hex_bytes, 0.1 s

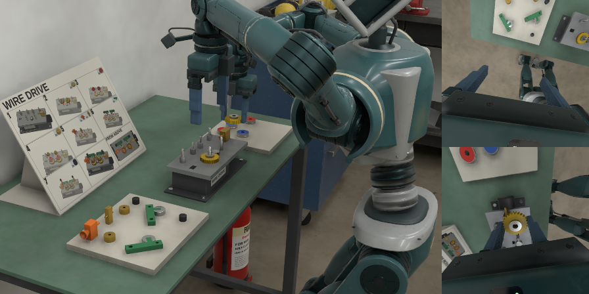R 52 665 1676, 0 100 0, 94 0 -33, 47. L -11 470 1228, 0 100 0, 42 0 91, 110. Base. Camera 791, 1 41 91, 100 -3 0

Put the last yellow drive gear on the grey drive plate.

7017E3805800800800AA1800800800800800800000800800800
